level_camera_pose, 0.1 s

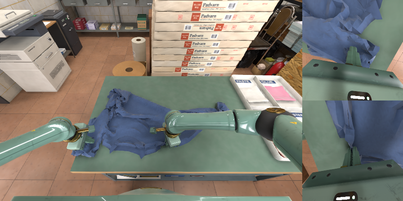R 85 635 247, -6 100 -1, -26 0 97, 4. L -307 620 248, 18 97 17, 0 17 -99, 0. Base. Head 0 50. Camera 1470, 0 77 64, 100 0 0
R521659312494600499474500597004 L423655312518597517500517401000 B500500500 E500500

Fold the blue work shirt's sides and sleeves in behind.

R522659310494600499474500597002 L423655312517597517500517402000 E501499
